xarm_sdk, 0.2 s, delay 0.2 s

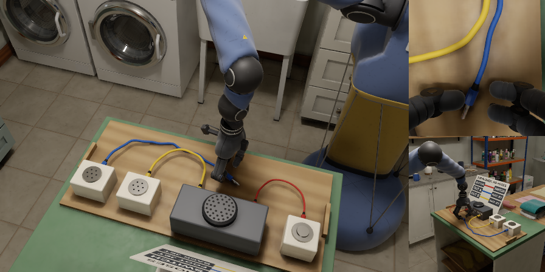R 616 -483 893, 2 0 -100, -99 14 -2, 27, tips 0 -26 158, 15 24 160, -15 24 160. Base. Camera 1268 -310 1858, -60 -23 -77, -36 93 1
arm.set_servo_cartesian([616.4, -482.6, 892.9, -178.7, 0.2, -97.9])
arm.set_gripper_position(151)
arm.move_thumb(0.0, -25.6, 158.3)
arm.move_index(15.2, 23.9, 160.4)
arm.move_middle(-15.2, 24.1, 160.0)
base.move(0.0, 0.0, 0.0)

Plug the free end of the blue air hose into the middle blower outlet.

arm.set_servo_cartesian([619.7, -484.5, 880.0, -178.9, 0.3, -103.7])
arm.set_gripper_position(154)
arm.move_thumb(0.0, -25.5, 158.3)
arm.move_index(15.2, 24.1, 160.5)
arm.move_middle(-15.2, 25.2, 159.9)
base.move(0.0, -0.1, 0.0)
